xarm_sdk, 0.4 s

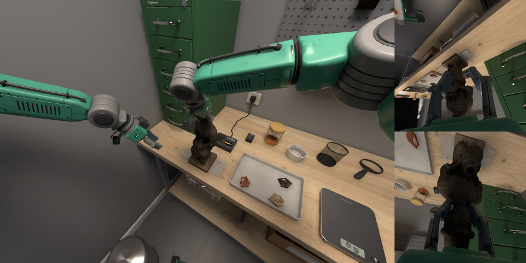R 571 43 270, 45 -21 -87, 42 91 0, 33. L 498 227 194, 31 -43 -85, 81 59 0, 38. Base. Head 8 42. Camera 132 16 603, 74 10 -67, 13 -99 0
right.set_servo_cartesian([571.4, 43.5, 269.5, 179.9, 29.9, 154.8])
right.set_gripper_position(243)
left.set_servo_cartesian([498.4, 227.2, 193.5, -179.8, 32.0, 126.2])
left.set_gripper_position(281)
base.move(0.0, 0.0, 0.0)
head.move(7.5, 41.5)

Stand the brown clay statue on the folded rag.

right.set_servo_cartesian([569.4, 45.0, 264.0, 179.9, 30.2, 154.8])
right.set_gripper_position(182)
left.set_servo_cartesian([497.2, 226.9, 194.3, -179.9, 32.0, 126.2])
base.move(-0.1, -0.1, 0.0)
head.move(7.4, 41.4)
